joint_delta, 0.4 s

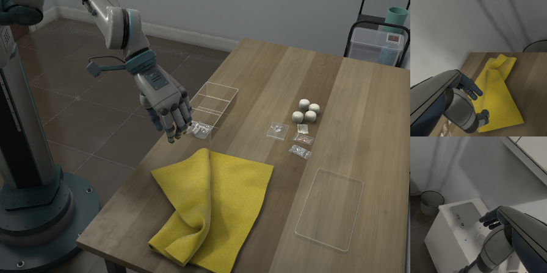R joints 154 18 65 87 84 99 -141, 499 0 354, 0 0 -100, 98 -17 0, 93, tips 15 -10 122, 21 103 119, 4 105 123, -13 105 119, -28 101 98. L joints 148 15 -28 83 3 -27 6, 589 529 137, -4 11 -99, -87 -49 -2, 31, tips 16 -27 121, 21 -73 123, 4 -73 122, -13 -73 120, -28 -75 107. Torso joints 633. Camera 1244 466 658, -75 17 -63, 21 98 1

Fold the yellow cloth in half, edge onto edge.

L475537523523469579445503t499504501i500501500m500500501r500500500l501500500
